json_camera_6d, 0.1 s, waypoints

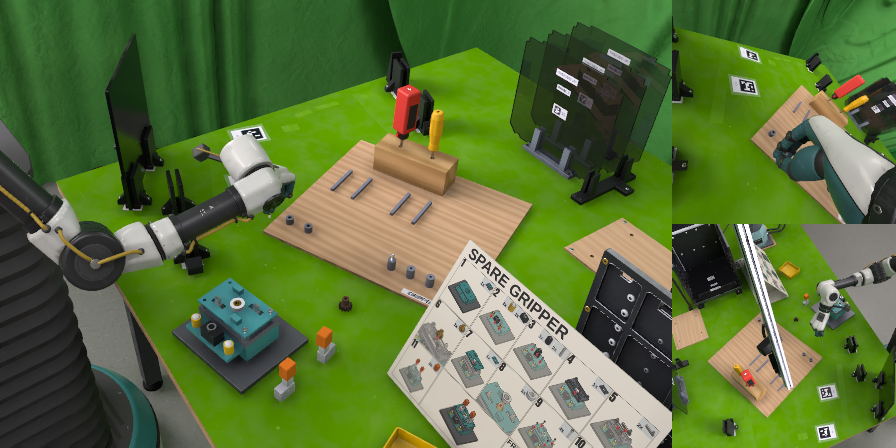R -141 -33 1482, -4 75 66, 36 -60 71, 0, tips 15 46 123, 24 53 125, 6 53 124, -11 43 56, -22 42 50. Base. Camera 1088, 3 -75 -66
{"arm": {"position": [-0.141, -0.033, 1.482], "rotation": [-0.931, -0.266, 0.251, 0.364, -0.604, 0.709], "gripper": 0.000, "thumb": [0.015, 0.046, 0.123], "index": [0.024, 0.053, 0.125], "middle": [0.006, 0.053, 0.124], "ring": [-0.011, 0.043, 0.056], "little": [-0.022, 0.042, 0.050]}, "base": [0.000, 0.000, 0.000]}

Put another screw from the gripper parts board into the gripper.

{"arm": {"position": [-0.147, -0.022, 1.465], "rotation": [-0.925, -0.278, 0.258, 0.377, -0.599, 0.706], "gripper": 0.000, "thumb": [0.016, 0.051, 0.121], "index": [0.023, 0.050, 0.124], "middle": [0.006, 0.052, 0.123], "ring": [-0.011, 0.043, 0.056], "little": [-0.021, 0.041, 0.051]}, "base": [0.000, 0.000, 0.000]}
